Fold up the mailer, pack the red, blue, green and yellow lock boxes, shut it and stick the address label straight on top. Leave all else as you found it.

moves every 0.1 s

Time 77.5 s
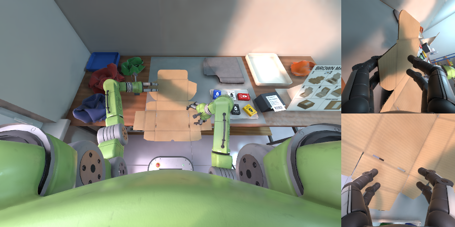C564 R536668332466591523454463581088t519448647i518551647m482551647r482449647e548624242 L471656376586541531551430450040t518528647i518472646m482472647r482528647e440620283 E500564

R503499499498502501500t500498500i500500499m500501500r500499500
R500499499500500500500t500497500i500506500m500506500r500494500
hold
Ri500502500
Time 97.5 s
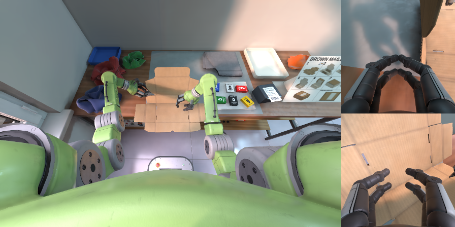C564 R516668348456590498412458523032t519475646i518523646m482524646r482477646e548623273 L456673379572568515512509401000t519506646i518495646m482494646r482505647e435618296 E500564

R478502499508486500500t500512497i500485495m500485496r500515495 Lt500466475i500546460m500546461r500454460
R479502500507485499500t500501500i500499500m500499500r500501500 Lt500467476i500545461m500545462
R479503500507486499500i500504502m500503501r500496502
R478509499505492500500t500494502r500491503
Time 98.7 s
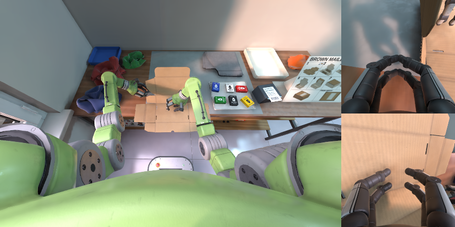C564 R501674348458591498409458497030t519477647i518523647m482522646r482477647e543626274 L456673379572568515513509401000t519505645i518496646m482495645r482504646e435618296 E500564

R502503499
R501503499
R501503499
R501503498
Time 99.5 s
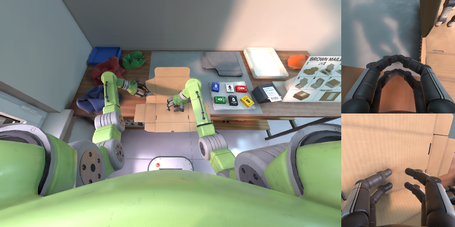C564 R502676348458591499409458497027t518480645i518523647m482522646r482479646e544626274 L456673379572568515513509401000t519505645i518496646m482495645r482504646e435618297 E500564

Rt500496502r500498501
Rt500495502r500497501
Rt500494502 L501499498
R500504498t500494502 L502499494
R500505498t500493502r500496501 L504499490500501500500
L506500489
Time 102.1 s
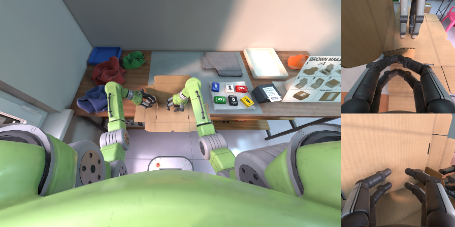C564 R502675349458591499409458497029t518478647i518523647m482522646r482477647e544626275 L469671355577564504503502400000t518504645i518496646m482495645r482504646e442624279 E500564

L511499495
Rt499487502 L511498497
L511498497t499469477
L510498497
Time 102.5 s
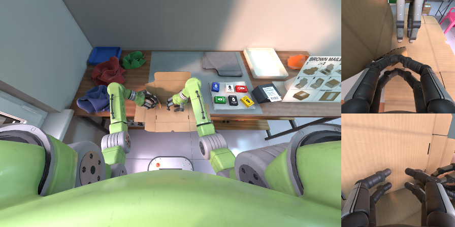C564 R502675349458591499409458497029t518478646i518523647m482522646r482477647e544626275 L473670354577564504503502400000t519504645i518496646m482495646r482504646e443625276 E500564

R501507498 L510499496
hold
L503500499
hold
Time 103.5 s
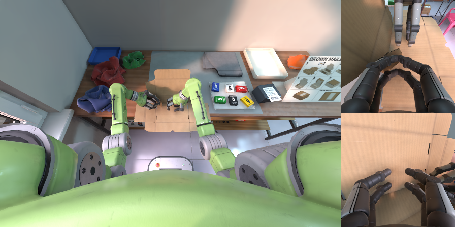C564 R502675349458591499409458497029t518478646i518523647m482522646r482477646e544626275 L476670353577564504503502400000t518504645i518496646m482495646r482504646e444625275 E500564

hold
L503500500
L505500500
L506500500
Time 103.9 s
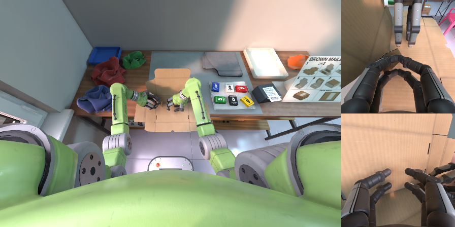C564 R502675349458591499409458497029t518478646i518523647m482522646r482477646e544626275 L477670353577564504503502400000t518504645i518496646m482495646r482504646e445625275 E500564

Rt500489503 L505500499
L500497496
L494494493
L491492491
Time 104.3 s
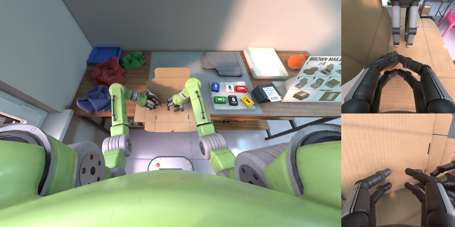C564 R502675349458591499409458497029t519478646i518523647m482522646r482477646e544626275 L476669351577564504503502400000t518504645i518496646m482495646r482504646e445625274 E500564

L490492490501501501500
L492491492503504503500
L495491493506508505500
Rr500497501 L496491493508510506500
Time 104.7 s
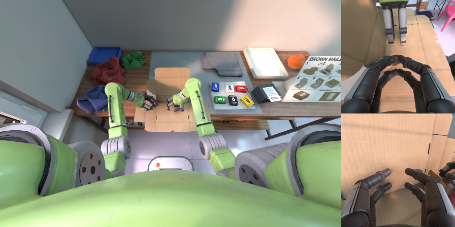C564 R502675349458591499409458497029t519478646i518523647m482522646r482477646e544626275 L472665347574568503496509400000t518504645i518496646m482495646r482504646e445624271 E500564

L496491493508510507500
Rt499489503r500497502 L496491493508510507500
L497491494508510506500
L498495496505507504500
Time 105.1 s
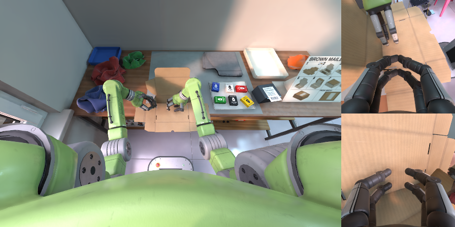C564 R502675349458591499409458497029t518478646i518523647m482522646r482477647e543626275 L471662345567574501481519404000t518504645i518496646m482495646r482504646e445623269 E500564

hold
hold
Rr500496501
hold
R500505498 L501498498
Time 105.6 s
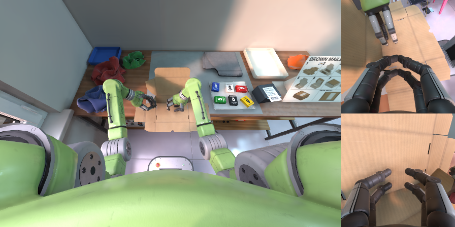C564 R502675349458591499409458497029t518478646i518523647m482522646r482477647e544626275 L470662345567574501480520404000t518504645i518496646m482495646r482504646e445623269 E500564

R500502498 L502497496
R501500498r500496501 L502496494
R501499498 L502495494
R502497498t500491501r500498500 L502495495
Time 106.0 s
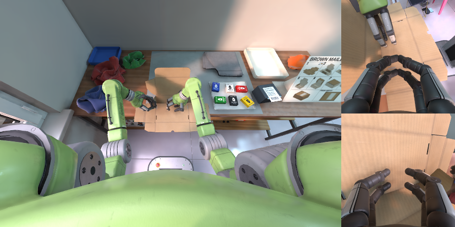C564 R502674348458591498409458497032t518475648i518523647m482522646r482474648e544626274 L471660342567574501480520404000t518504645i518496646m482495646r482504646e446623267 E500564

R503495498r500502499 L502496495500501500500t500469478i500545462r500456462
R511492498498505501500t500496500r500503499 L505498497504506501500t500476485i500536474m500535475r500465474
R519488497496510502500t501503499 L509500499508511503500t500492496i500515492m500515493r500486492
R524487497495512503500t501508499 L511501501509513504500t500506501i500495500m500495500r500506500
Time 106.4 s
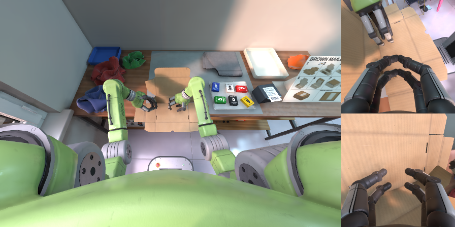C564 R506671348457590499410457505039t518469648i518523647m482522646r482476647e545625273 L473660341565576500472524407000t518505645i518495646m482495646r482504646e447623266 E500564

R524487497495512503500t500508499r500501500 L511501501510513504500t500505501m500496501r500505500
R524487497494512503500 L511501501510513504500t500508501i500491501m500491501r500509501
R524487498494512502500t500503499i500498500m500499500r500503500 L511501501510513504500t500503501i500495501m500496501r500504501
R524492499492513503500t500504499i500495499m500496499r500505499 L511501501510514504500t500506500i500492500m500493500r500507500
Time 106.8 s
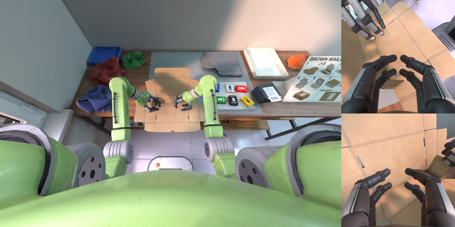C564 R516666347453588500414454524031t518476647i518523646m482522646r482477647e548623271 L477660342561580498453534419008t518512647i518488647m482488647r482512647e448624267 E500564

R523496500491515503500t500511496i500485495m500486495r500515495 L510501501510514504500t500502500i500497500m500497500r500502500
R523498501490516503500t500502500i500499500m500499500r500502500 L510501501509513504500t500506500i500494500m500494500r500506500
R523498500490515503500t500509497i500486495m500487496r500514495 L511501501509513504500t500502500i500498500m500497500r500503500
R523497501491515504500t500497502i500504503m500504503r500496503 L511500501510513504500t500506500i500494500m500494500r500506500
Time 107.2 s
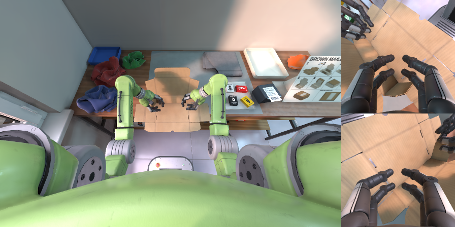C564 R525664348448586499425455549016t518483645i518515645m482515644r482485645e551620272 L481661343555583498436541435018t518517647i518483647m482483647r482516647e449625268 E500564

R523498500491515504500t500502500i500496500m500496500r500504500 L510501501510513504500t500502500i500498500m500498500r500502500
R523497500491516503500t500512495i500484493m500484493r500516493 L510501501510513504500t500505500i500494500m500494500r500506500
R523497500490516503500t500502501i500500501m500500501r500500501 L511501501510513503500m500496500
R524498500490515503500 L513503502509514503500t500503500
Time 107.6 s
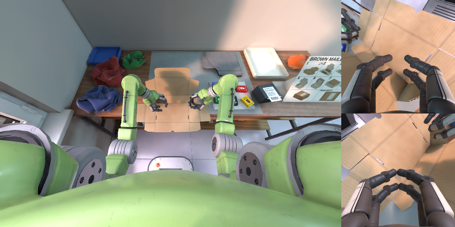C564 R535663348444583500441460570000t518491643i518505642m482507642r482494643e554617273 L486662344550586500423545455027t518521647i518479647m482479647r482521647e451627269 E500564

R524498500491515504500t500501500i500497500m500496499r500505499 L515506503507513503500
R523498501491515504500t500499501i500503502m500502502r500498502 L517508503507513503500
R523498501490516503500t500503499i500495499m500495499r500505498 L517508504507513503500
R523497500490516503500t500512495i500484492m500483492r500517492 L517508504507513503500
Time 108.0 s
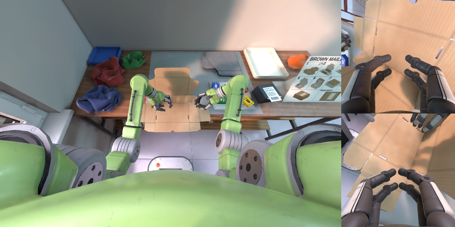C564 R545663349439579501461468586004t518488645i518508645m482509645r482492645e558615275 L492665346546589500414545476030t518523647i518477647m482477647r482523647e453628271 E500564

R523497499491515503500t500501501i500499501m500499501r500501501 L516508504507513503500
R523498500491515503500t500500503i500501503m500500503r500499503 L516508504507513503500
R521498503491515504500r500500502 L516508503507512502500
R517499514492513505500t500503501i500498502m500497501r500503501 L511509501504507501500
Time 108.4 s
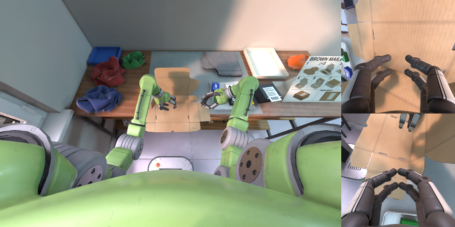C564 R554662350436577504480478595000t518490646i518506646m482508647r482493646e562612277 L498668347543590500410543494030t518523647i518477647m482477647r482523647e456629274 E500564

R514501527494511505500t500505499i500498499m500497499r500502499 L505509500502502501500
R512502534495510505500t500512494i500484492m500483491r500516492e517498531 L502510500e501501499
R511502535496510505500t500523487i500468479m500467479r500532479 L502509500
R511501535496510505500t500532477i500456464m500455463r500544464 L501506499
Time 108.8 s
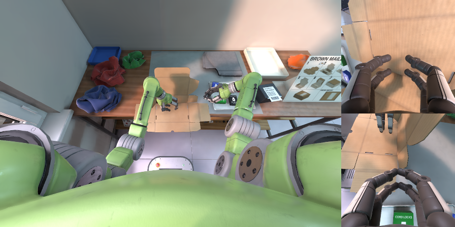C564 R560662363430571508499488599000t518494646i518505646m482505646r482495646e569609289 L501673348541591500409541499030t518523647i518477647m482477647r482523647e456629274 E500564

R509501533497510505500t500533476i500456462m500455462r500544462
R496503528498507503500
R482505523t500532477
R475507520
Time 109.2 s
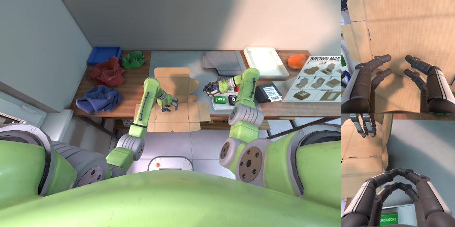C564 R559664375427568511508493599000t518495645i518504646m482505646r482496645e572606299 L501673348541591500409541499030t518523647i518477647m482477647r482523647e456630273 E500564

R474507519
R477510511
R479514503
R480516498
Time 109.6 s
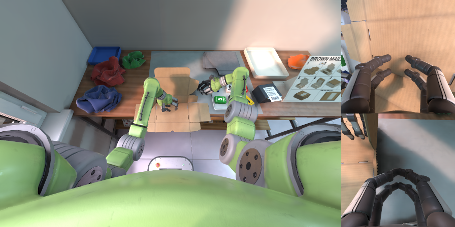C564 R550669381427568511508492599000t518495645i518504646m482505646r482496645e569608302 L501673348542591500409542499030t518523647i518477647m482477647r482523647e456629273 E500564

R482514497
R488508497
R495502498501500500500
hold
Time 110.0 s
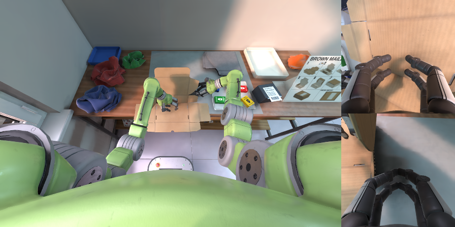C564 R545672380428568512508491599000t518495645i518504646m482505646r482496645e567610301 L501673348542591500409542499030t518523647i518477647m482477647r482523647e456629273 E500564

hold
R500499499
hold
L499499498
hold
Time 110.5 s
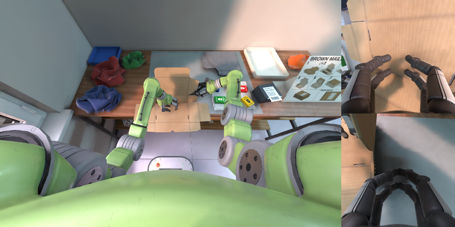C564 R545673380428568512508491599000t518495645i518504646m482505646r482496645e566611301 L501673347542591500409542499030t518523647i518477647m482477647r482523647e456630273 E500564

hold
L499499499
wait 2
L499501499
L499503499
L499504499
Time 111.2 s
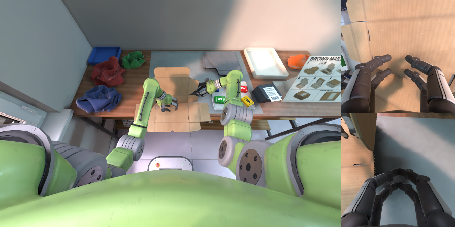C564 R545673380428568512508491599000t518495645i518504646m482505646r482496645e567611301 L501674347542591500409542499030t518523647i518477647m482477647r482523647e456630273 E500564

L500504499
L500504499
L499504499
L499505499
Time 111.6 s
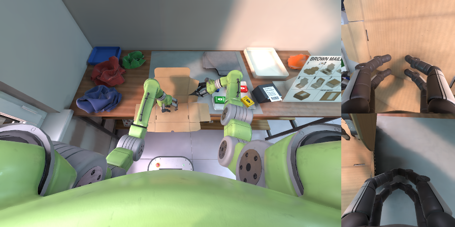C564 R545673380428568512508491599000t518495645i518504646m482505646r482496645e567611301 L501675348541591501409541499028t518521646i518477647m482477647r482522646e456630273 E500564

L500506499t500502501
Lt500504502
Lt500505502
Lt500506502r500503501
L501505498500500499500t500507502
Lr500504502
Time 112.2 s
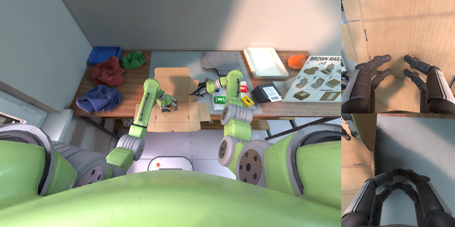C564 R545673381428568512508491599000t518495645i518504646m482505646r482496645e567611302 L501675348541591501409541499027t519520645i518477647m482477647r482521646e456630274 E500564

R498499495e500499501 Lt499508503e500507500
R496499490e497505491 Le500506500
R496500488 Lt499509503r500504502
R496500488 Lr500504501
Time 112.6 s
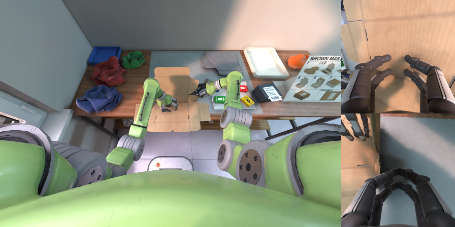C564 R544672377428568512508491599000t518495645i518504646m482505646r482496645e565612298 L501675348542591501409542499028t519521646i518477647m482477647r482522647e456631274 E500564

R496500489 Lt499509503r500505501
R496500488 Lt499510503
R495502486
R494504484
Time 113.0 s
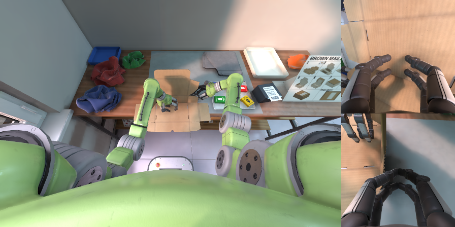C564 R543671373428568513508491599000t518496645i518504646m482505646r482496645e564613294 L501675348541591500409541499029t518522646i518477647m482477647r482523647e456631274 E500564

R493505483 Lt499510503
R494501485499499500500
R494500485498498501500
R494499486497496503500 Lt500511503
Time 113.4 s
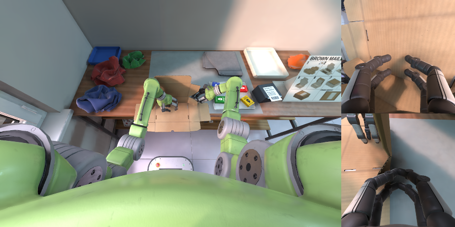C564 R542672367427568511508492599000t518495645i518504646m482505646r482496645e562615288 L501675348542591500409542499029t518522646i518477647m482477647r482523647e456631274 E500564

R495498486496495504500
R495498486495495504500
R493498487 Lt499512503
R491498489
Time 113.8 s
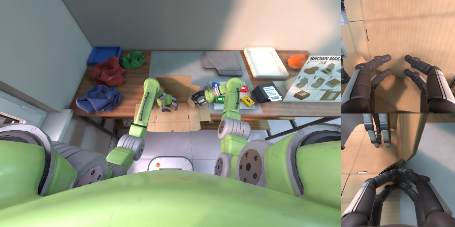C564 R539671361424565502502498600000t518496645i518504646m482505646r482496645e562614288 L501675348542591500409542499029t519522646i518477647m482477647r482523647e456631274 E500564

R490498491500499501500
R490498491 Lt499512503
R490498491 Lt499513503
R489498492
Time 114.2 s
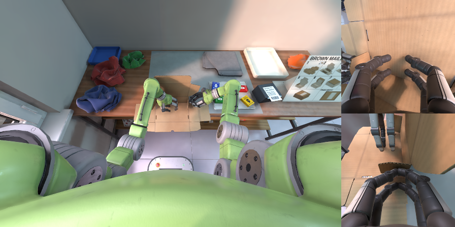C564 R535670357423564502501498600000t518495645i518504646m482505646r482496645e560615284 L501675348542591500409542499029t518522646i518477647m482477647r482523647e456631274 E500564

R487499493
R485498494
R485498494 Lr500503501
R485498495 Lt500512503
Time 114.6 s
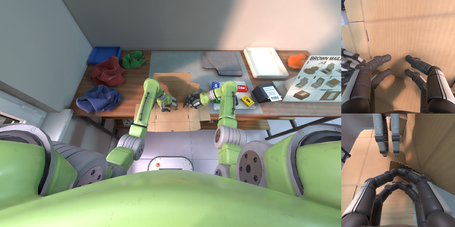C564 R530670355423564502501498600000t518495645i518504646m482505646r482496645e557616280 L501675348542591500409542499029t518522646i518477647m482477647r482524647e456631275 E500564

R488499496
R492499498 Lr500502501
R494499500
R495500499
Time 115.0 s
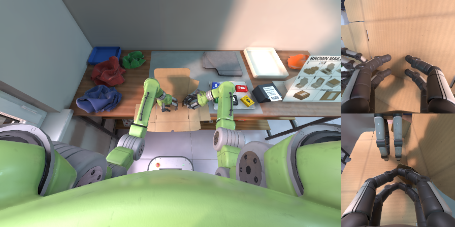C564 R526669353423564502501498600000t518495645i518504646m482505646r482496645e556616278 L501675349542591501409542499029t518522646i518477647m482477647r482524647e456631275 E500564

R500498496e499504495 Le499501497
R506495492 Lr500502501
R510493490 Lt500511502
R511493490 Lr500502501
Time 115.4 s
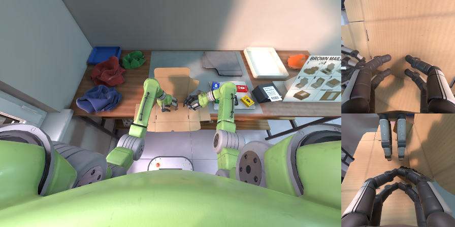C564 R528668351423564502501498600000t518495645i518504646m482505646r482496645e556617276 L501675348542591501409542499029t518522646i518477647m482477647r482523647e456630274 E500564

R510495489
R509496489
R508496489 Lr500502501
R508496489
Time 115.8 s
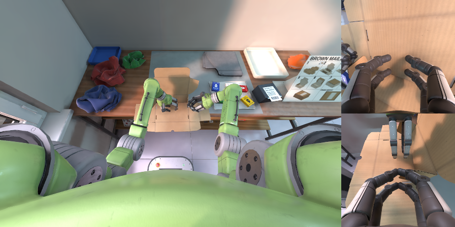C564 R532666347423564502501498600000t518495645i518504646m482505646r482496645e556616272 L501675348542591501409542499029t518522646i518477647m482477647r482523647e456630274 E500564

R508497489 Lt500511503
R508496490
R505498493
hold
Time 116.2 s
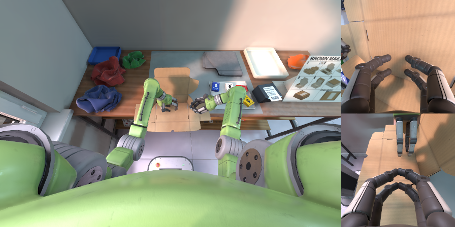C564 R535665343423564502501498600000t518495645i518504646m482505646r482496645e556615269 L501675348542591501409542499029t518522646i518477647m482477647r482523647e456630274 E500564

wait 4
R500500500
hold
hold
hold
L500507499
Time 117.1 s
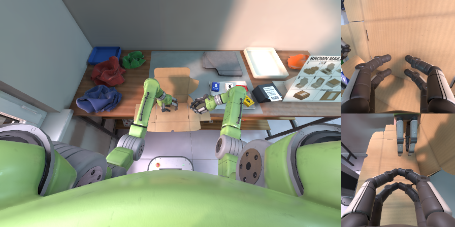C564 R536665343423564502501498600000t518495645i518504646m482505646r482496645e557615270 L501675349542591501409542499029t519522646i518477647m482477647r482523647e456630274 E500564

R499500502 L500507500 B498500500
R499500504 L500506502 B496500500
R500500506 L499506504 B494500500
R500499508 L499506506 B492500500
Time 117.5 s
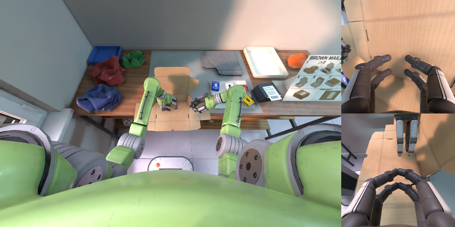C564 R535665344423564502501498600000t518495645i518504646m482505646r482496645e557615271 L501675350542591501409542499029t519522646i518477647m482477647r482523647e457630276 E500564

R500499510 L500507508t499511504 B489500500
R500499511 L500507510 B488500500
R500500512 L500507511r500503501 B487500500
R499500514 L500507513t499511503 B486500500
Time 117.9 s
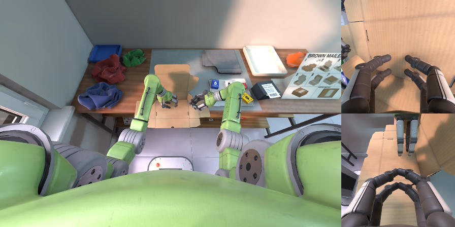C564 R536665350423564501501499600000t518495645i518504646m482505646r482496645e558615277 L501675356542591500409542499029t518522647i518477647m482477647r482523647e458628281 E500564

R499500516 L500507514 B484500500
R500500516 L500507514 B484500500
R501499516 L500507514 B483500500
R500499516 L500507514 B484500500
